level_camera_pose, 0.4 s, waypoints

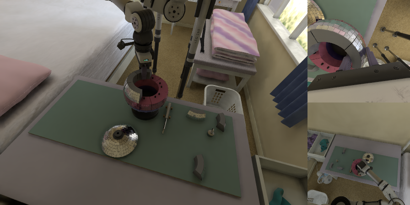R -23 421 527, 0 100 -1, -27 1 96, 40. Base. Camera 604, 5 76 64, 100 -7 0
R494605382500600499473501596040 B500500500

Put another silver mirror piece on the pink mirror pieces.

R494605382500600499473501596068
